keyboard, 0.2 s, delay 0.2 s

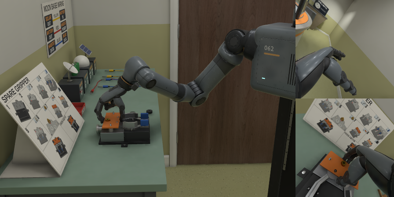R -151 505 1169, 0 100 2, -100 0 0, 56, tips 16 7 123, 27 79 124, 6 80 125, -13 42 56. L 413 275 680, -98 21 5, 5 -3 100, 96, tips 17 13 122, 29 -106 123, 6 -107 125, -18 -107 121. Camera 1396, -1 34 94, 100 2 0

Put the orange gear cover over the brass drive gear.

R> d1 r9 w1 z6 thumb 0 -3 0 index 0 2 0 middle 0 1 0
